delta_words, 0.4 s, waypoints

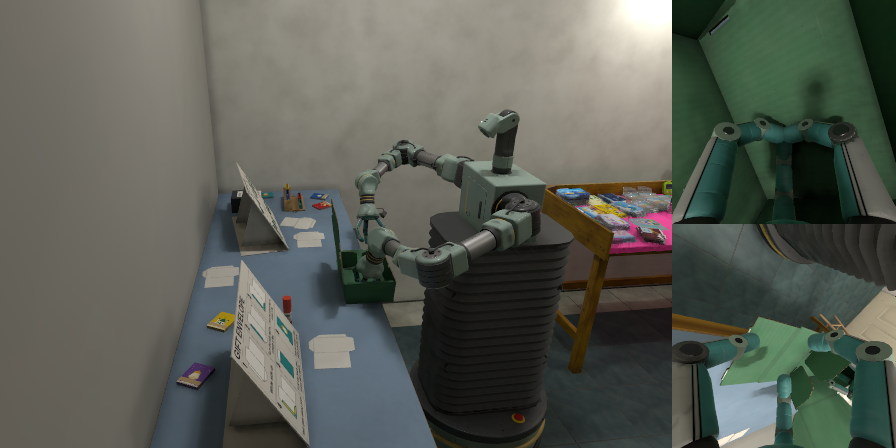R 134 845 1791, 4 85 -52, 14 -52 -84, 58, tips 0 -38 141, 32 19 139, -31 18 138. L 92 892 1510, -24 92 31, 96 17 23, 0, tips 0 6 132, 5 -3 132, -5 -3 132. Base. Camera 896, 0 40 92, 100 0 0

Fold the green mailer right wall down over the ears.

R right 4 down 43 near 13 tipaway 1 cw 1 tipright 1 close 7t500504498i495497497m504497498 L right 2 down 13 tipright 1 open 8t500487489i481510483m518510484 B500500500
